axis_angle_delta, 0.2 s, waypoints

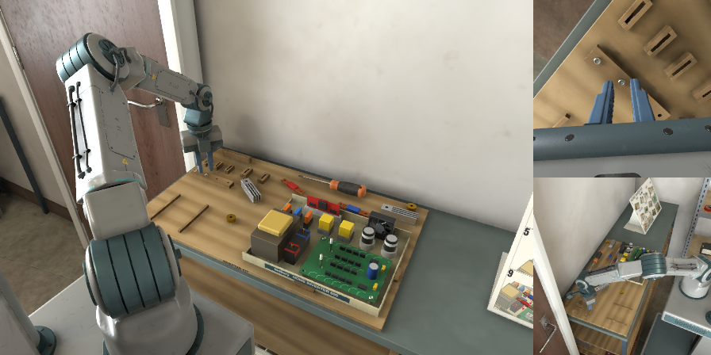R 550 323 50, 0 0 -100, 80 -60 0, 19. Base. Camera -158 -390 702, 67 47 -57, 56 -83 -2

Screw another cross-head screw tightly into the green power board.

position: 0.0 0.1 -0.6; rotation: 0.48 -0.73 -0.49 0.1
base: 0.0 0.0 0.0
